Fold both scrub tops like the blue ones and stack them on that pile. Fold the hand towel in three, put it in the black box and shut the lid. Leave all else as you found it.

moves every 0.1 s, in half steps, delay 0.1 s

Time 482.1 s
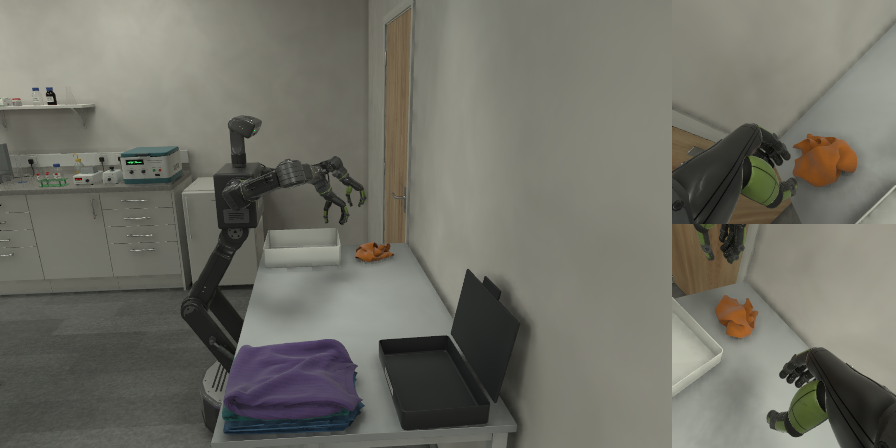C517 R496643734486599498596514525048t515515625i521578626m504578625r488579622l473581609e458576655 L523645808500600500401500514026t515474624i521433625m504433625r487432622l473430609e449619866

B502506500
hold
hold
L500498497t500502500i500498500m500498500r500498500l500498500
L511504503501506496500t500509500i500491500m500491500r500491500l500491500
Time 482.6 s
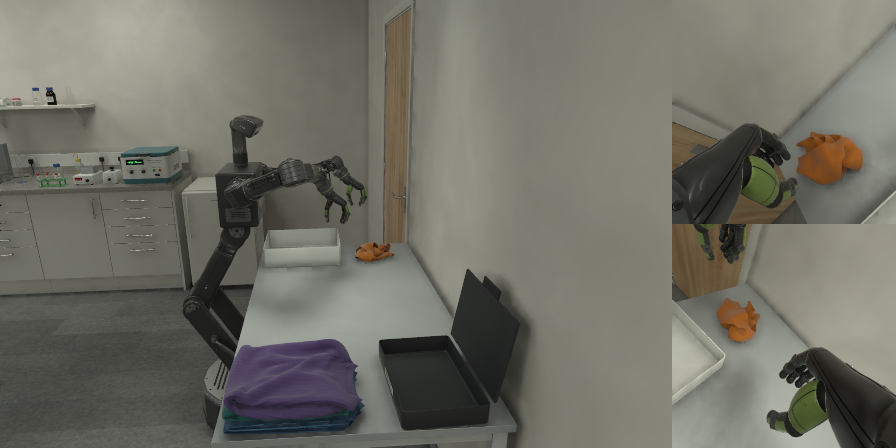C517 R497643737486599499596514525048t515515625i521578626m504578625r488579622l473581609e459576658 L523645811500600500401500514026t515474624i521433625m504433625r487432622l473430609e450619869

L526514508501514493500
L543524510503522491500
L554530510504528487500
L558540508504532484500
L558548505504532484500
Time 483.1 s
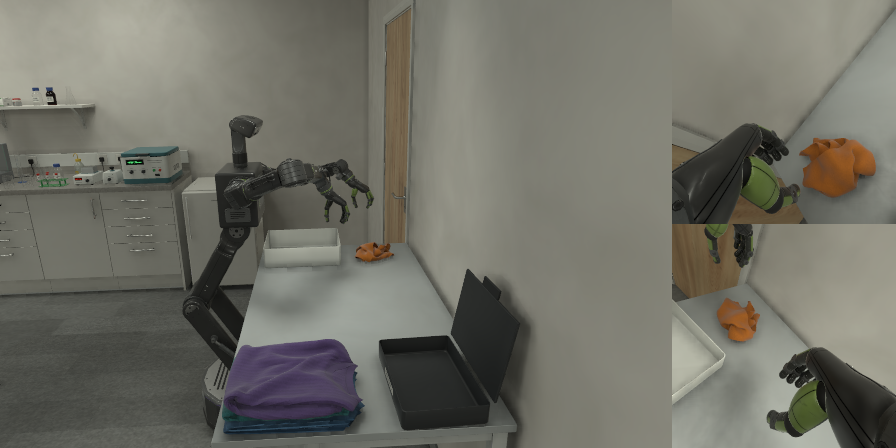C517 R497643737486599499596514525048t515515625i521578626m504578625r488579622l473581609e459576658 L533650813506600501404506529044t515482624i521424625m504424625r487424622l473421609e450622868

L555552503502530486500
L552554500502528486500
L549560497502524486500
L545566496504520487500
L541572495504518487500
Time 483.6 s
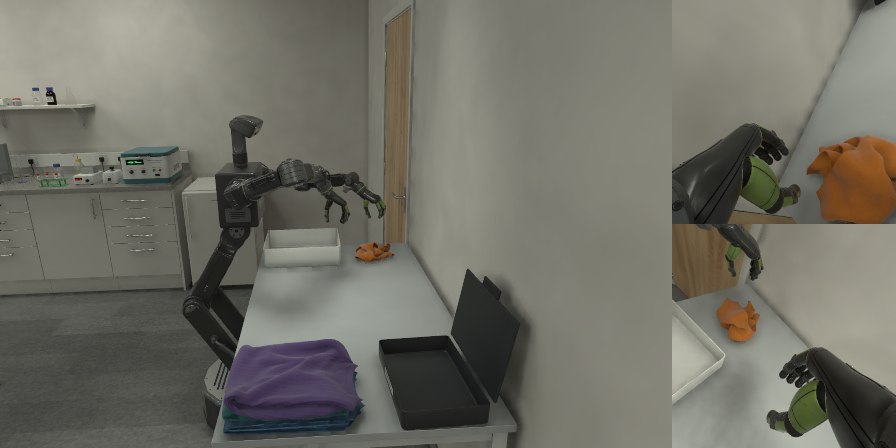C517 R497643737486599499596514525048t515515625i521578626m504578625r488579622l473581609e459576658 L548664814519598501417515554044t515483624i521424625m504424625r487423622l473421609e453629862

L539570493504516487500
L531558496503512491500
L520540497503508494500
L507518498501504496500
L501502499
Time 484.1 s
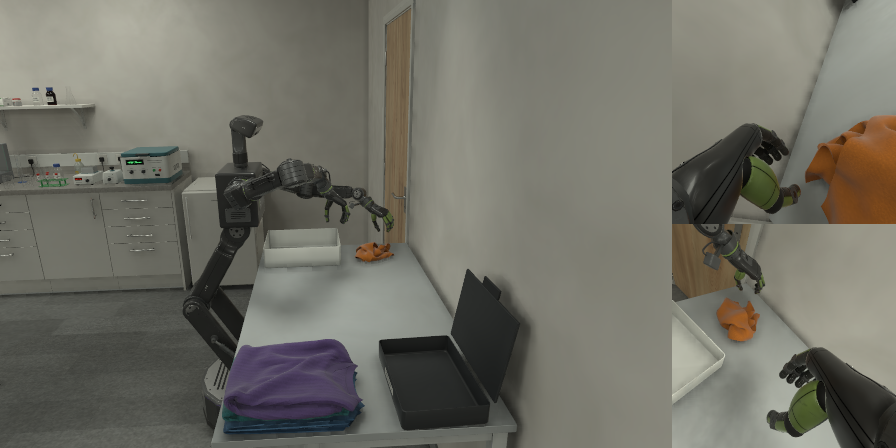C517 R497643737486599499596514525048t515515625i521578626m504578625r488579622l473581609e459576658 L558681813527596501426520565044t515483624i521424625m504424625r487423622l473421609e457636853

hold
hold
hold
hold
L499508499500502500500t500497500i500501500r500504500l500504500
L501520499500504497500t501488498i500506499m500503499
